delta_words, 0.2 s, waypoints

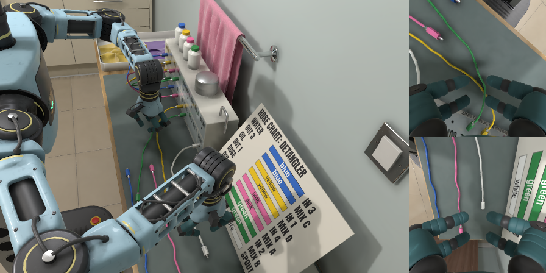R 65 679 385, 0 100 0, 94 0 34, 24, tips 19 -20 109, 19 20 109, -19 20 109, -19 -20 109. L -109 730 772, 0 100 -1, -79 0 61, 23, tips 19 20 109, 19 -19 109, -19 -20 109, -19 19 109. Base. Camera 1590, 7 69 72, 99 -10 0

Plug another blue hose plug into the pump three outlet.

R right 0 cw 1 open 1t500500500i500501499m500500500r500499499 L left 20 down 2 near 49 ccw 19t500500500i500500500m500500500r500500500 B500500500
